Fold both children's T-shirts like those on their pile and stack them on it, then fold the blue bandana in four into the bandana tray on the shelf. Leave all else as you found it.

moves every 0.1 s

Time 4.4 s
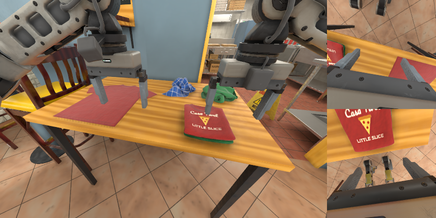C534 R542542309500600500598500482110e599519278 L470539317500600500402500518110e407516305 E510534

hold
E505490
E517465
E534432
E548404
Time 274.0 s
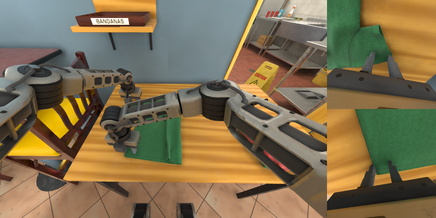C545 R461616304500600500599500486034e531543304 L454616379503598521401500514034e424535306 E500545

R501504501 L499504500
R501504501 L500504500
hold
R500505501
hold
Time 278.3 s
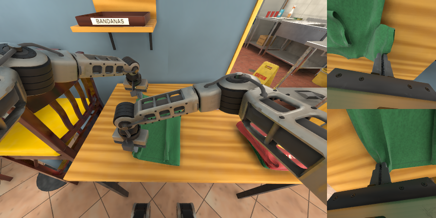C545 R467610303491600501599509486004e542540307 L464600378501596528401497514004e425524306 E500545

R505495500500500502500 L515489499506500500500
R506495499500500503500 L517489499508500499500
R507496499500500503500 L519489498509500499500
R508497499500500503500 L521489496509500500500
R509497499500500503500 L523491496510500500500
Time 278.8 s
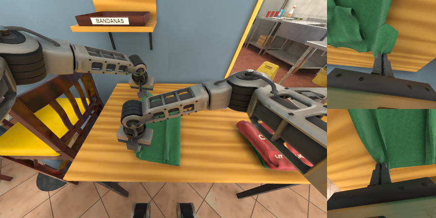C545 R471608302487599502598514486004e549539308 L474594377502591542401496513004e426517306 E500545

R509497498501500503500 L523494496509500500500
R508498499501500503500 L523496496508500500500
R508500499500500503500 L522498496507500500500
R508501499500500503500 L522501496504500500500
R508502499500500503500 L521504497
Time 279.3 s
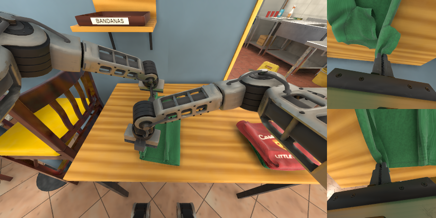C545 R475607302481598503597519486004e556539308 L486592375501584554401494512004e433514307 E500545

R507503499500500503500 L522507497500500501500
R507503499500500503500 L522508497
R507504499501500503500 L521510497500500501500
R507504499501500503500e513499499 L520510498
R507505499500500503500 L517511498501500501500
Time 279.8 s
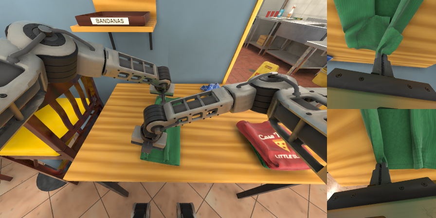C545 R479609301475597504596525487004e563540307 L497596374500584554401492512004e443518308 E500545

R506505499500500504500 L513512498
R505505499500500504500 L511514498500499501500
R504505500501500503500 L511516498500499501500
R504505499501500503500 L510517498
R504505499500500504500 L509515498500500501500
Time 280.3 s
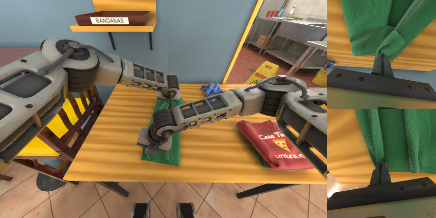C545 R482611301469595505594531487004e569542306 L504604372498584554401490511004e451524308 E500545

R503503500500500504500 L508511499501500502500e508513499
R502502500501500504500 L506509499e506513500
R500501500501500504500 L505508499500500501500
R500500500500500503500 L504506500
R500500500500500503500 L503505500500499501500
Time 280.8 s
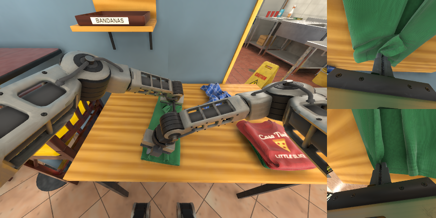C545 R483612301462593505592538487004e573544304 L507609372496584554401488511004e455530307 E500545

R499500499501500503500 L502504501
R499500500501500503500 L502503500500500501500
R500500500500500503500 L501502500e501505500
L501502500e500505500
Le500502500
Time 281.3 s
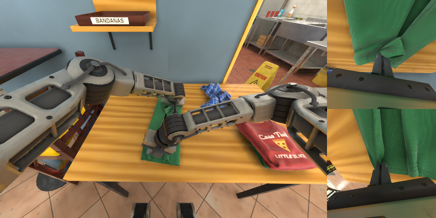C545 R483612301458590506590543487004e576546303 L508611372494584554401487510004e456532307 E500545

hold
hold
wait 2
R501500500
R502500500500500500504 L500500500500500500504
R503500500
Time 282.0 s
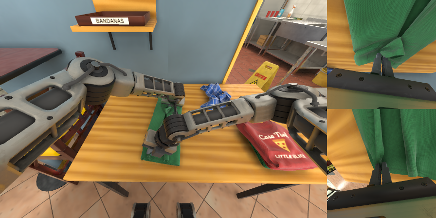C545 R483613301458590506590543487005e576546303 L508611372494584554401487510005e457532307 E500545

R503500500500500500505 L500500500500500500505
R503500499
R503500499500500500505 L501500500500500500505
R503500500 L502500500
R503500500500500500505 L504500499500500500505
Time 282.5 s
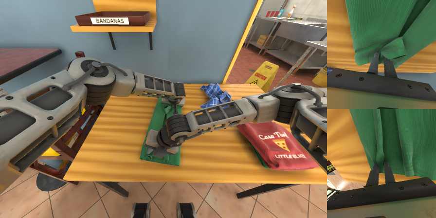C545 R485613300458590506590543487020e578545302 L509611372494584554401487510020e457532307 E500545

R503500500 L504500499
R503500500 L505500500
R503499499 L504499500
R504498499 L504497499
R505496500 L504495499
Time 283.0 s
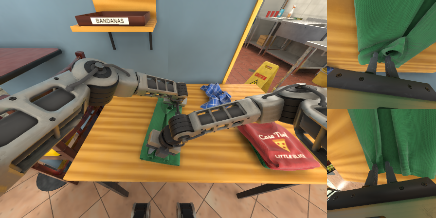C545 R487612300458590506590543487020e579545302 L511610372495584554401487510020e459533307 E500545

R506494499 L505493499
R507492499 L505491499
R507491499 L506490498
R508490499 L506489498
R508490499 L505489499
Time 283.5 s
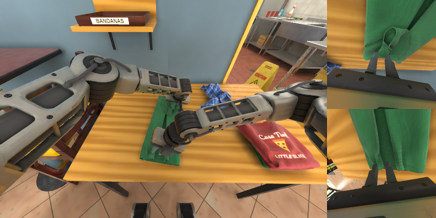C545 R491607300458590506590543487020e584542301 L514605371495584554401487510020e460530306 E500545

R505494499 L503492500
hold
hold
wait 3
R500499500 L500499500
R500493500e499492500 L500494500e500495500
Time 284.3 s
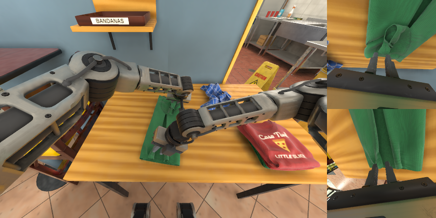C545 R492606299458591506590543487020e585541300 L514603371494584554401487510020e460529306 E500545

R500485500e499483500 L500485500e500486500
R500479500e499478500 L499478500e500479500
R500477500e500477500 L500476500e500476500
R500476500e500477500 L500477500e501477500
R500481500e500481500 L500482500e501481500
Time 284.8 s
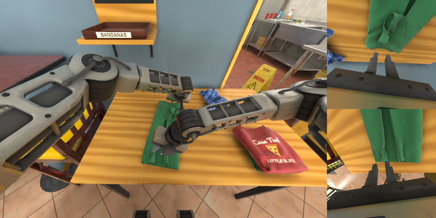C545 R491606299458590506590543487020e585542300 L514603371494584554401487510020e460531306 E500545

R500490500e500489500 L500490499
hold
hold
hold
hold
R503499500500502500505 L495499500499498498504
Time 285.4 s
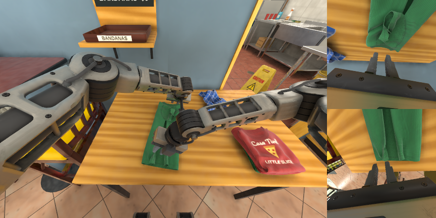C545 R491607299458590506590543487020e585541300 L514604371494584554401487510020e460529306 E500545

R506499499499504500504 L490498499497496496500
R507500498498505500500 L487497498496496495500
R508501498498505499500 L486496496496495494500
R508501499498506499500 L485496496496495494500
R508500500498507500505 L484497495495494493505
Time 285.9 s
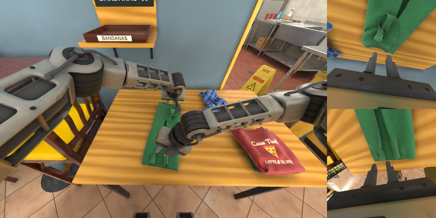C545 R495607299459591507588541478024e588541299 L508602369498587549400496503024e451527308 E500545

R509500499498507500500 L484498494494494493500
R510499499497507499503 L484497493494494493503
R510499499497508499500 L483497491494493492500
R510500499498508500503 L483498490494493491503
R510500498497509500500 L484499489493493491500
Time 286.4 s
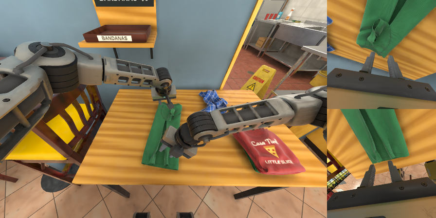C545 R500606298461592509584540464035e593542296 L499601365506592539401511490035e437525308 E500545

R510500498497509499504 L484499489493493491504
R509500498497509499500 L485499488493492491500
R508500498497510499500 L485499487493491491500
R508500497496511500500 L486500485493490491500
R507500496496513501500 L486501483492488492500
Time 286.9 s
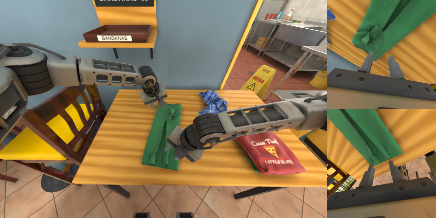C545 R505606297463592510576536446039e597543293 L490600358517594529407525473039e423525306 E500545

R507501496495515501500 L486501479491486493500
R508502497495516501500 L486500476491485494500
R507501497494516501500 L486500472492484494500
R506501497494516501500 L487500468492484494500
R507503497495517501500e505503495 L489502466491484494500
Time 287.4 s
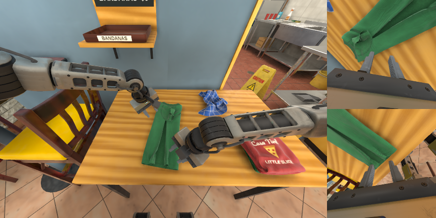C545 R509607295465593511556531423039e600546289 L483600344522596520423529444039e410525301 E500545

R506503497495517501500 L490503466491484493500
R505503497495516501500 L491503465491484493500
R504502498495516501500 L492503465491485494500
R503502498494516501500 L495503467491485494500e484502489
R502503498494515501500 L497503470492485494500e486500490
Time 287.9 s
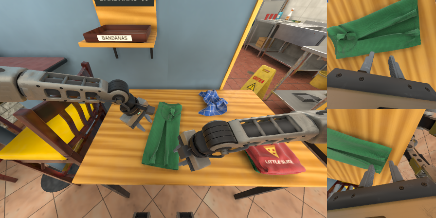C545 R512608294466593513529523407039e602548287 L478602325529595512447526420039e399526295 E500545

R501503499496513501500 L498504474493487495500
R501503500497511501500 L499506476494489497500
R500506499497510501500 L500508478495491498500
R499506499497509501500 L500509480495492499500
R498506499497507501500 L499511481495493499500
